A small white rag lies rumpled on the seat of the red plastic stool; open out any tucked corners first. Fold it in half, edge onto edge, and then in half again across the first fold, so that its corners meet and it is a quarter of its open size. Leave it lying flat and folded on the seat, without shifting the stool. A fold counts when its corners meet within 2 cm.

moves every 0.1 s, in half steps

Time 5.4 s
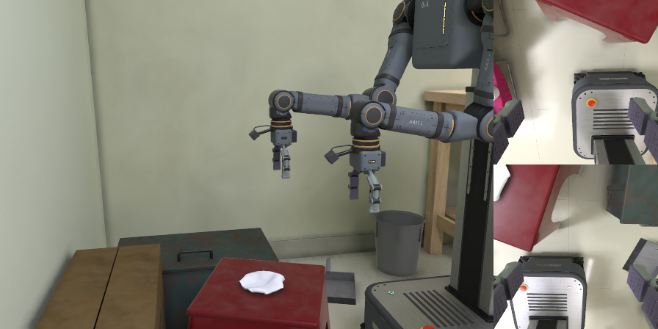C512 R526581587500600500483500599106e605526605 L572584513500600500483500599106e651535529

R502498501 L502498501
R502480505498500504500 L484478501504496502500
R501452512494500508500 L456450502509492505500
R500428518489500512500 L431422503512486508500
R501420521488500514500 L421410505516484508500
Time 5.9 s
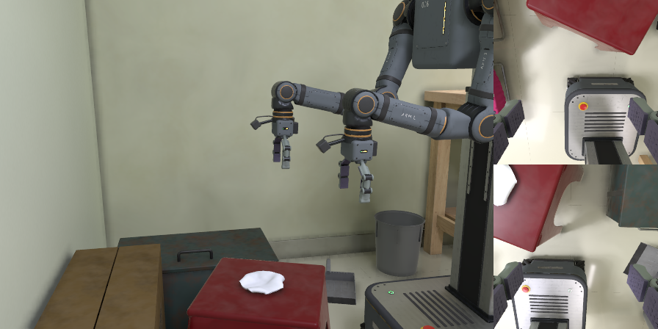C512 R526572589495600496483503599106e607528607 L564575513497600505478495597106e645535526

R500418522488500514500 L419408504516484508500
R502416523488502514500 L419408504516484508500
R500416522489502512500 L419410504516484508500
R502416523489502512500 L421408505518484509500
R501416521487502512500 L421410505519484507500
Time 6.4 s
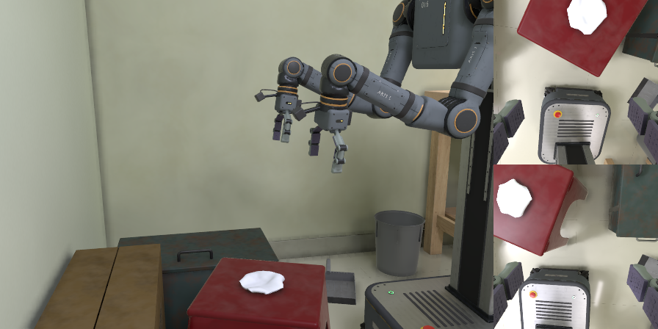C512 R526556593485598488484509598106e609530612 L547557514491598515467482593106e627531519

R501416521486502513500 L422408503517484506500
R501416521486502513500 L419408504517484506500
R502416523488502514500 L419408504517486506500
R500416522486502513500 L419410504519486507500
R500416522486502513500 L421410505519486507500
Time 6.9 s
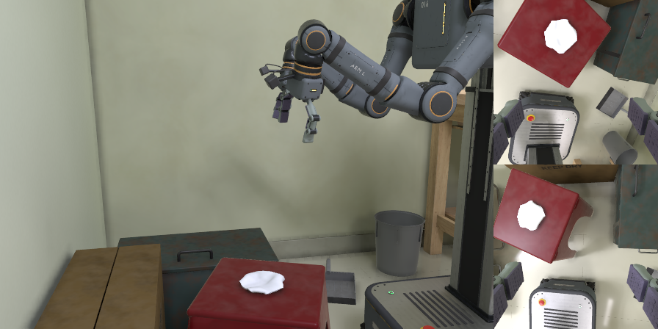C512 R525536598473594478484518597106e607530622 L527536515484595528457468584106e609520512

R500434518 L440428503515488505500
R502460510495500504500 L465456502
hold
hold
hold
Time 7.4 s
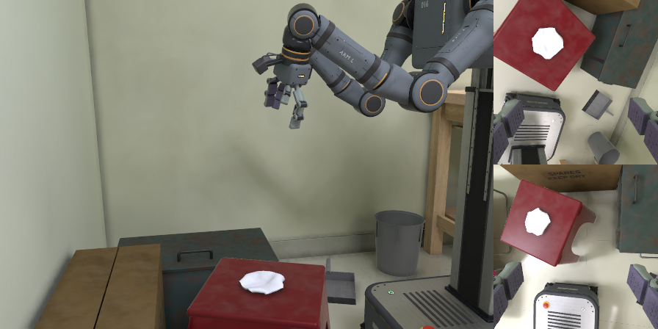C512 R525529600470592475483520597106e604528628 L521528515481593532454463581106e602514509

hold
hold
hold
R502498501 L504498500
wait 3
R502498501
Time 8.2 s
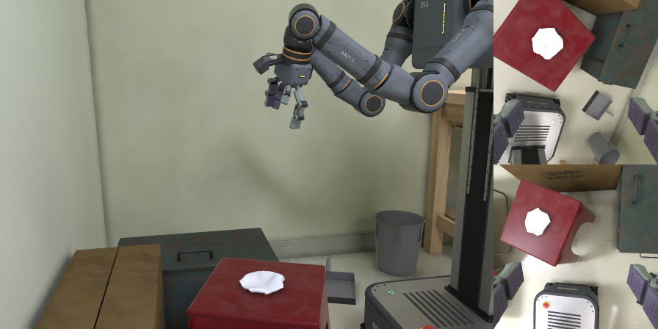C512 R525529600470592475484520597106e604528628 L521528515481593532454463581106e602514509

R502500501 L502500501
R502506501e498508504 L502506501e498506499
R502514501e499516502 L502516501e498516499
R502524501e499528502 L503526499e498528499
R503532499e497536501 L503534499e498536499
R503542499e500544500 L503542499e498544499
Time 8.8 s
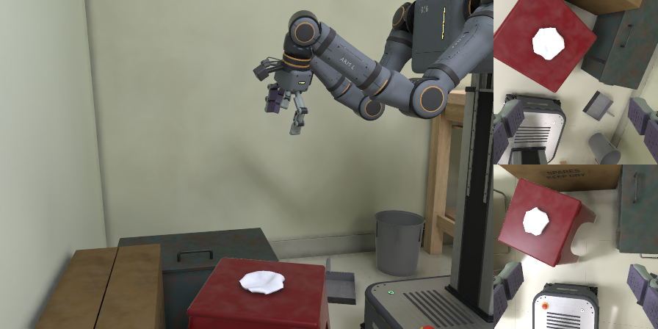C512 R525532600470592475484520597106e604532628 L521532515481593532454463581106e602519509

R503550499e502550501 L502550501e500548500
R502560501e506552501 L502558501e502552501
R502558501e504552500 L502558501e502552501
R502552501e502550501 L502552501e500550500
R503546499e498548499 L502546501e498548499
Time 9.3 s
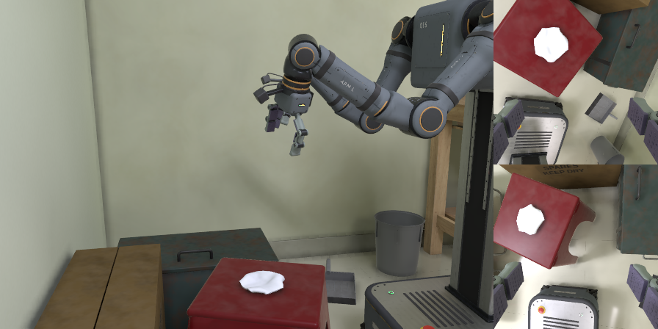C512 R525546600470592475483520597106e605544628 L521545515481593532454463581106e603530509

R503546499e498548499 L502546501e498548499
R503548499e500550500 L503548499e498548499
R502548501e497550501 L503546499e498548499
R502548501e497550501 L503548499e498550499
R500550500e499550502 L500548500e498550499
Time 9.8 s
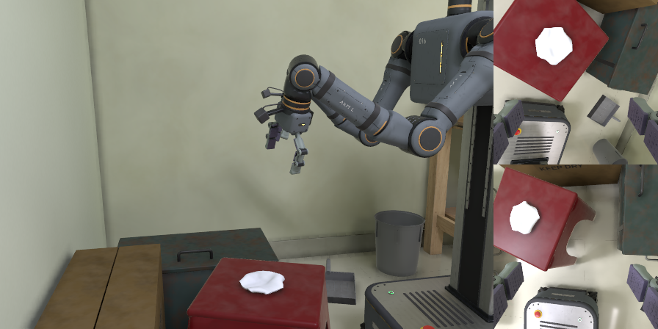C512 R525557600470592475483520597106e605555628 L521556515481593532454463581106e603541509

R500548500e500550500 L500548500e498548499
R503548499e500548500 L500546500e498548499
R503544499e498548499 L502546501e498548499
R503548499e500550500 L502548501e500550500
R500548500e497550501 L502548501e500550500
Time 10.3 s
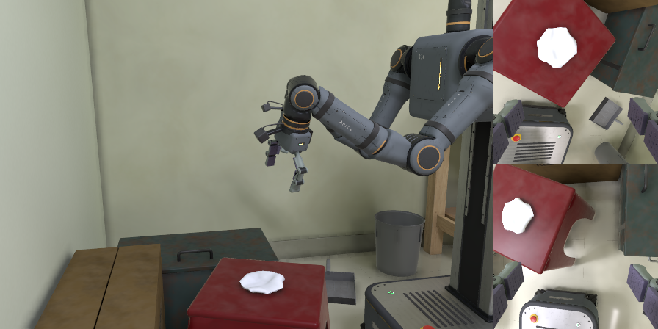C512 R525568600470592475483520596106e605566628 L521567515481593532454462581106e603552509

R502548501e497550501 L503548499e498550499
R502548501e499550502 L503548499e500550500
R502546501e499550502 L503546499e498548499
R502550501e500550500 L502548501e500550500
R500548500e498550499 L502548501e498550499
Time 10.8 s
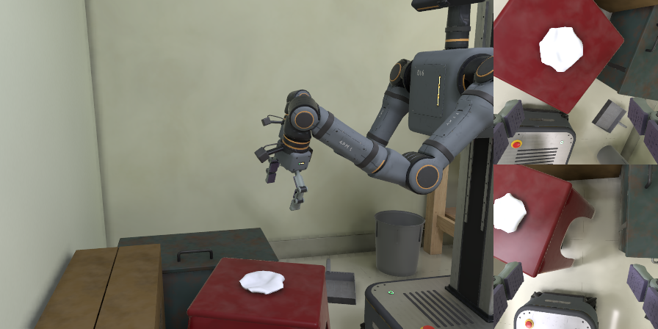C512 R525578600470592475483520596106e605577629 L521577515481593532454463581106e603563509

R501548498e498550499 L502548501e498550499
R501546498e498550499 L502548501e498550499
R503550499e502552501 L500550500e500550500
R502548501e499550502 L500548500e498550499
R502550501e499550502 L500548500e498550499
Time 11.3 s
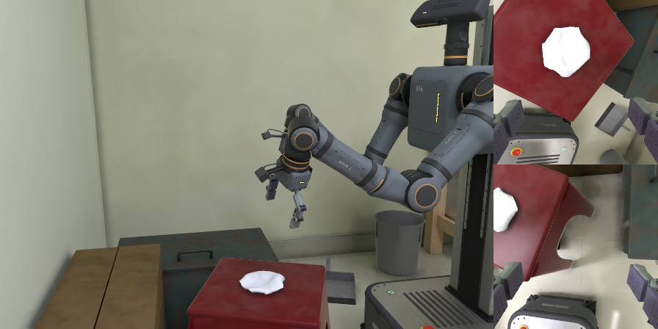C512 R525591600470592475483520596106e605589628 L521590515481593532454462581106e603575509

R502550501e499550502 L503548499e500550500
R502548501e500550500 L503548499e500550500
R502546501e500550500 L503548499e500550500
R500546500e498550499 L502546501e498548499
R501544498e496548500 L502544501e497548501
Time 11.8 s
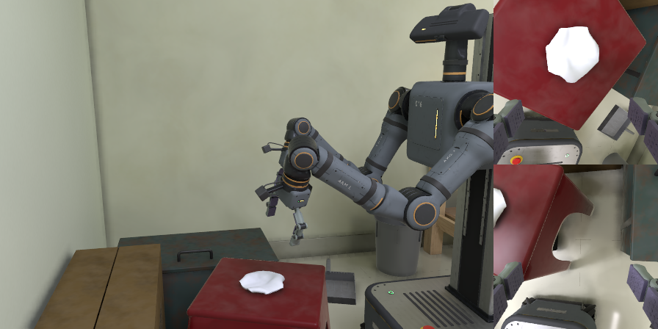C512 R525601600470592475484520597106e604600629 L521600515481593532454462581106e603586509

R501536498e494546499 L502536501e496546500
R503526499e494538499 L500528500e496536500
R502516501e496524500 L500516500e496524498
R500508500 L502508501
hold
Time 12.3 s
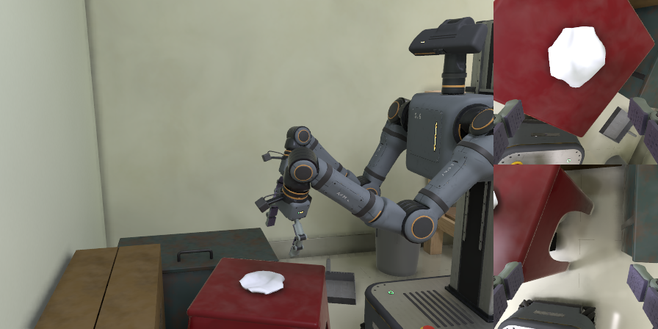C512 R525608600470592475484520597106e603607628 L521607515481593532454462581106e602593509

hold
hold
L496522498496500498481
L493546496493500496462
L488564496489500495500
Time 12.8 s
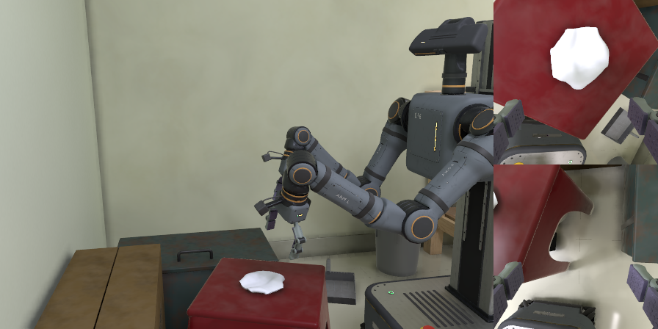C512 R525608600470592475484520597106e603607628 L520611515482593531454464581104e602593510

L488566496488500494460
L488566496488500494460
L488566496488500494460
L488570496488500494465
L488570496489500495478
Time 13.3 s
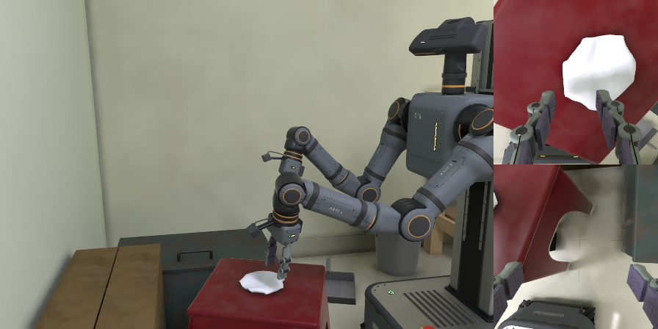C512 R525608600470592476484520597106e603607628 L517626514488597522452474584038e602593513

L493562496493500496500
L496552498
L500540500
L502532501
L502520501
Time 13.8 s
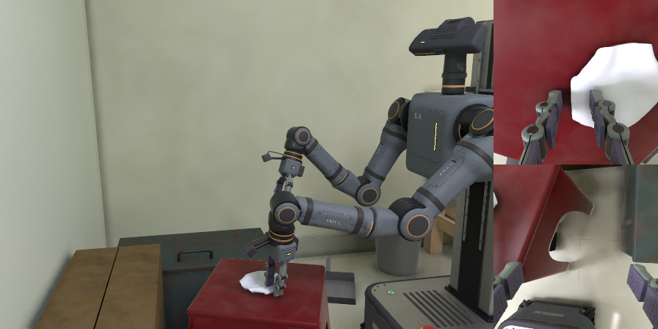C512 R525608600470592475484520597106e603607628 L516637514490598519452478585031e602594514

hold
hold
hold
L499508502488500494500
L498508504479500489492
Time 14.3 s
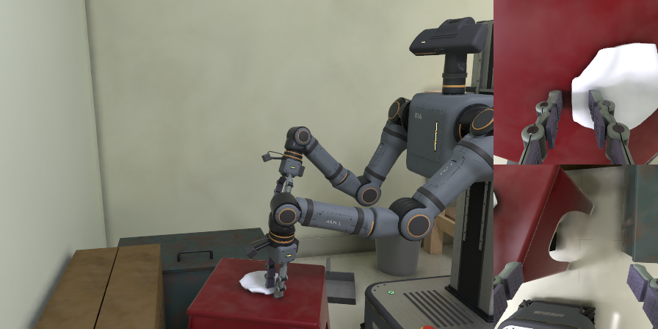C512 R525608600470592475484520597106e603607628 L516639514490598517452480585031e602593515

L497506505480500490500
L497506505489500495485
L498504504
L499504506502500501483
L500504504
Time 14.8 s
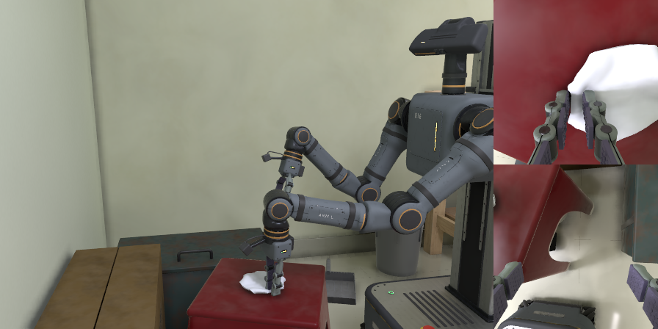C512 R525608600470592475484520597106e603607628 L516639515495600508451490587015e599591518

L500504504500500500494
L500506504
L500506504
hold
hold
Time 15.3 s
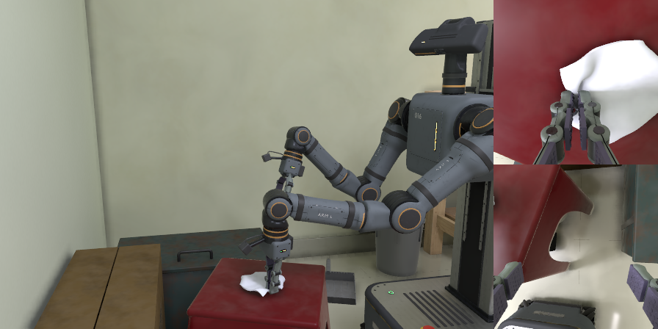C512 R525608600470592475483520597106e603607628 L515639516495600508451490587004e599590519

hold
L496470498
L492436494
L487406486500508500500
R502496501499500502500 L488402480500518500500
L489416477500528500500
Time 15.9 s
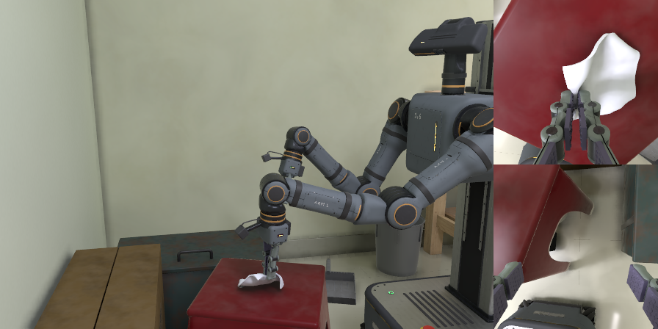C512 R525608600470592475484520597106e603607628 L513626514495600509455490589004e595586517

L489434477500534500500
R503498499 L494450477498538499500
L495458475498540499500
L497464476500540500500
L496466478500538500500
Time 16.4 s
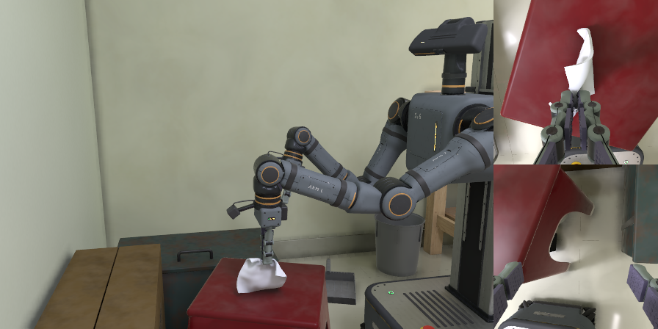C512 R525608600469592475483521596106e604607628 L511615509498600509482491598004e590579513

L496468478500538500500
L496468478500538500500
L498468477500538500500
L496468478500538500500
L497470476500538500500
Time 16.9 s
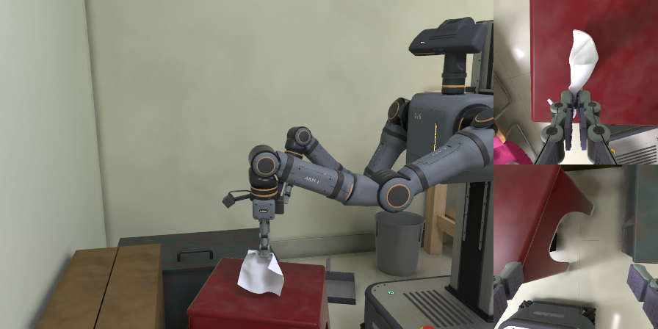C512 R525608600469592475483521596106e604607628 L510608504501600509511491599004e587573510

L497470479502536501500
L498478486502526501500
L501488494
hold
hold
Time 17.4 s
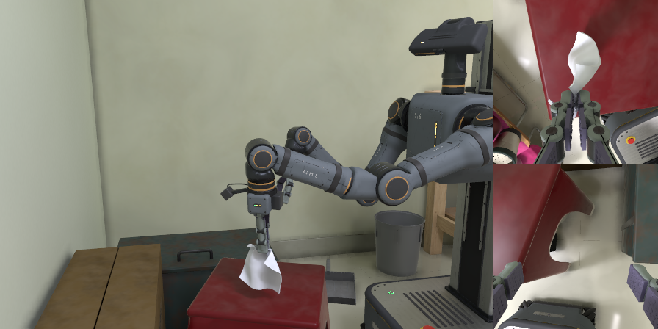C512 R525608600469592475483521596106e604607629 L509604501503599510528490595004e585568508

hold
hold
hold
hold
hold
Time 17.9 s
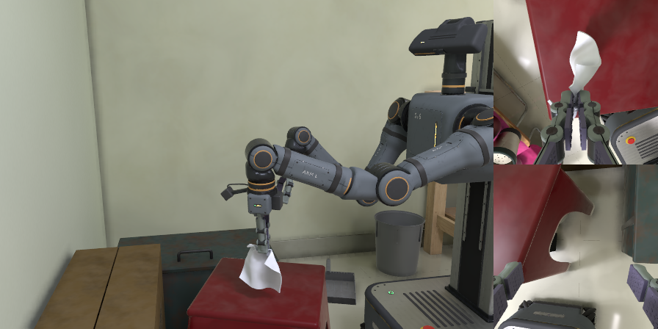C512 R525608600469592475483521596106e604607629 L509604501503599510528490596004e586569508

hold
hold
hold
hold
hold
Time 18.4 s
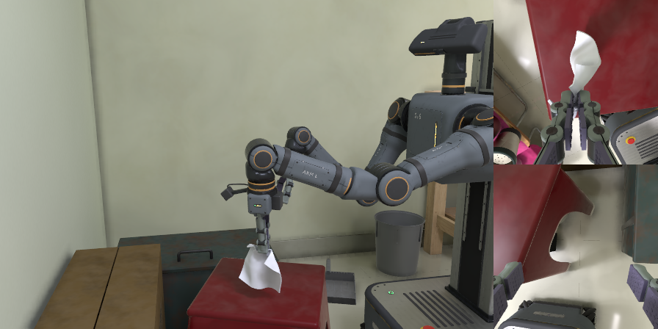C512 R525608600469592475483521596106e604607629 L509604501503599510528490596004e586569508

hold
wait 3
L494500477493500501500
L489506456487500504500
L489520456484500505500
L496536478487500504500
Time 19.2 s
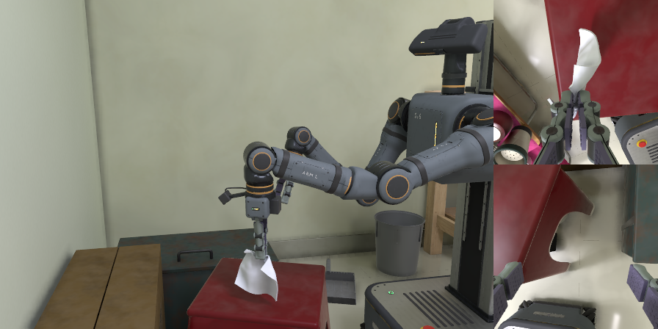C512 R525608600469592475483521596106e604607629 L507607495501600503528497596004e585567506

L507548517
L516552548495500502500
L522552572
L525554580
L525558578
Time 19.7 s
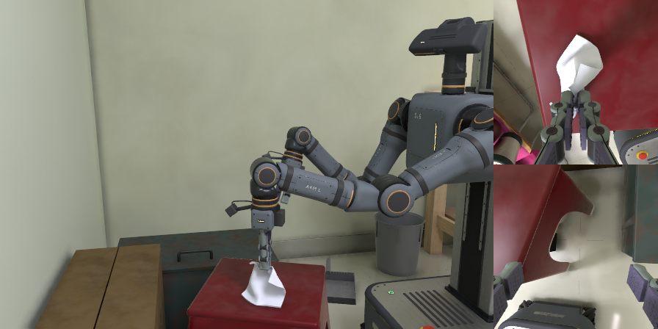C512 R525608600469592475483521596106e604607628 L511619507500600500528500596004e589578514

L523562570
L520566562
L518568554
L517562551
L516550544500500500507
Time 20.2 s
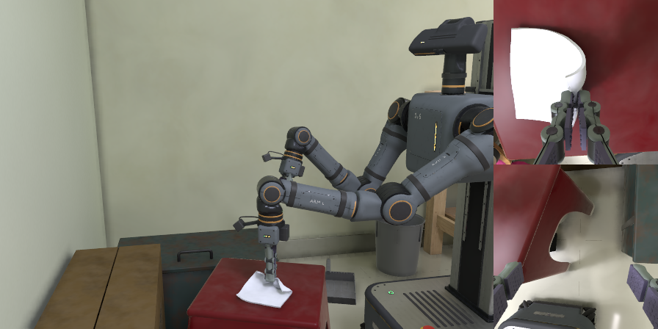C512 R525608600469592475483521596106e604607628 L515633520500600500528500596004e595586523

L511530530
hold
hold
L502498501502500501511
hold
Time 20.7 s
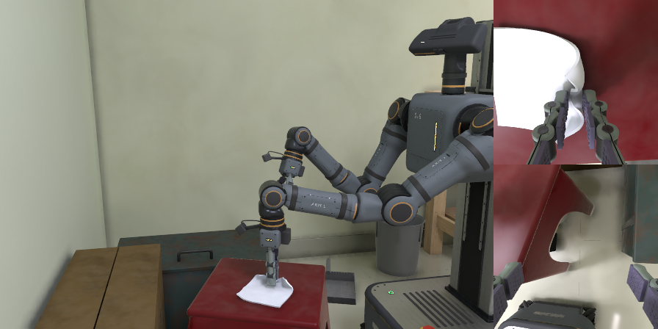C512 R525608600469592475483521596106e604607628 L516636523500600500528500596022e597587525

hold
hold
L501492498500500500505
L504468500
L510442498501500503520
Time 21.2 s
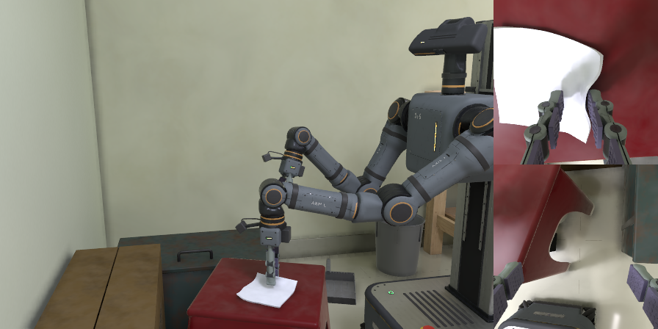C512 R525608600469592475483521596106e604607629 L516634523500600500528500596029e597587525

L516436490504500506500
L521448477507500508533
L523462464509500509500
L524470461511500510528
L524472461511500510500
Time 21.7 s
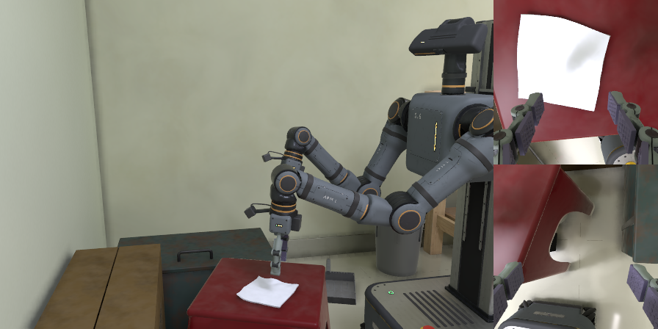C512 R525608600470592475483521596106e604607629 L520623517492600506528496596076e601592523

L523474463511500510533
L522474462509500509500
L521476463509500509500
L514482476
L508490488
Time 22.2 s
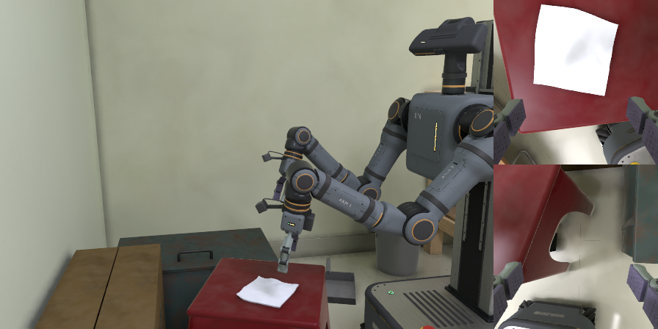C512 R525608600469592475483521596106e604607629 L524618510486598512528492596104e605596515

hold
L502500501500500500500
hold
hold
L480514490501506498479
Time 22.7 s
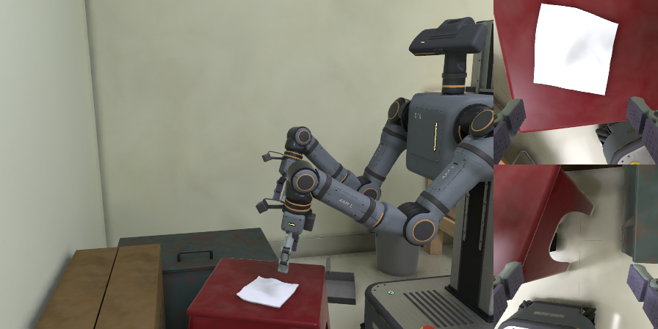C512 R525608600469592475483521596106e604607628 L524619510486598512528492596104e605597514

L461528480500512496460
L447540473499516493460
L443540471499518493460
L442540473499518493460
L444542474498518495460
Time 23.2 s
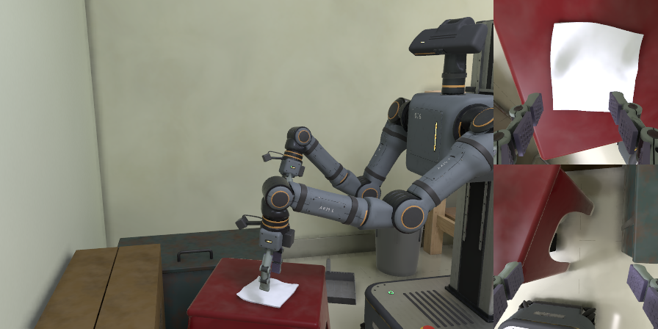C512 R525608600469592475483521596106e604607628 L514627505493599514538490592073e596587510

L450546475499516497460
L460548477499512497468
L476546486
L489538495499504502491
L500524500
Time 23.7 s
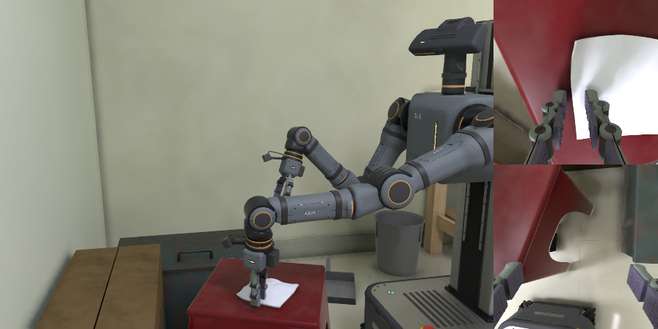C512 R525608600469592475483521596106e604607628 L506639501498599514546488588020e587570506

L501510503499500502492
L504502505
L505502507500500500493
L507502508
L507502508
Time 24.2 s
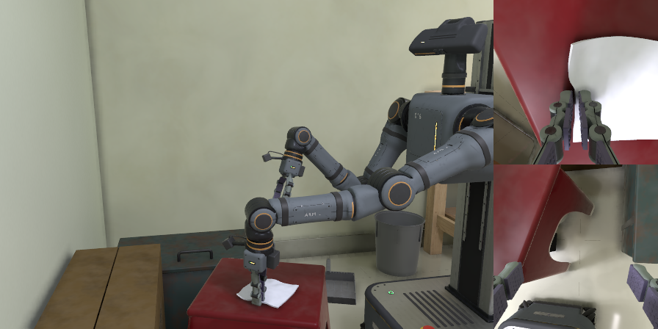C512 R525608600469592475483521596106e604607629 L506639502497599514546489588006e587571507

L507502508500500500495
L506502505
L507502504
hold
hold
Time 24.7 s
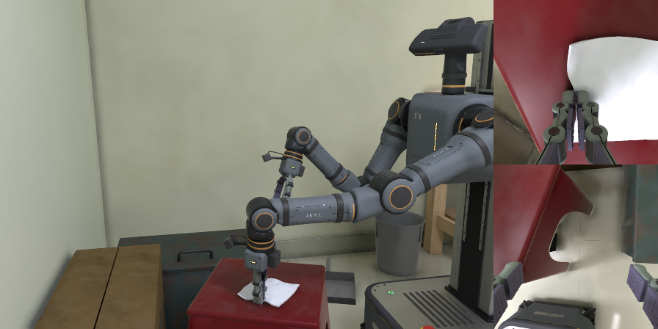C512 R525608600469592475483521596106e604607629 L506639503497599514546489588001e588574508

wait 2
L510474512503500499500
L515448523504500497500
L523432539
L529434548
L535452563497500501500
